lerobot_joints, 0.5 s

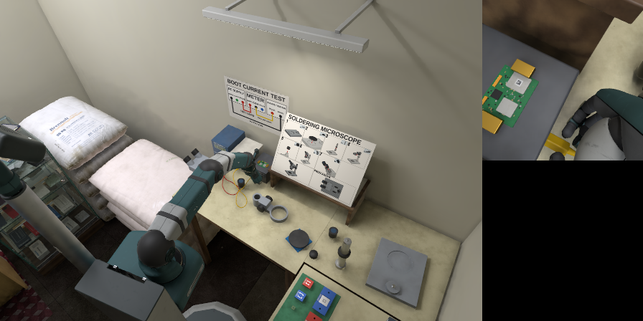R joints 3 84 49 34 116, 769 -14 855, 47 52 -72, -24 -71 -67, 12, tips 17 28 106, 17 66 108, 6 44 75. Torso joints 809. Base. Camera -246 -500 2156, 61 33 -72, 38 -92 -9
{"j1.pos": 3.1, "j2.pos": 84.0, "j3.pos": 48.8, "j4.pos": 33.8, "j5.pos": 115.8, "grip.pos": 13, "thumb_x.pos": 17.1, "thumb_y.pos": 27.8, "thumb_z.pos": 106.4, "index_x.pos": 17.4, "index_y.pos": 66.1, "index_z.pos": 107.6, "middle_x.pos": 5.8, "middle_y.pos": 43.8, "middle_z.pos": 74.5, "t1.pos": 808.8, "forward.pos": 0.0, "left.pos": 0.0, "turn_left.pos": 0.0}

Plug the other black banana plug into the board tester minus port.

{"j1.pos": 3.7, "j2.pos": 72.2, "j3.pos": 66.9, "j4.pos": 25.2, "j5.pos": 114.0, "grip.pos": 12, "thumb_x.pos": 17.1, "thumb_y.pos": 28.0, "thumb_z.pos": 105.9, "index_x.pos": 16.8, "index_y.pos": 66.1, "index_z.pos": 107.6, "middle_x.pos": 6.8, "middle_y.pos": 43.8, "middle_z.pos": 74.5, "t1.pos": 808.8, "forward.pos": -0.1, "left.pos": 0.0, "turn_left.pos": 0.0}
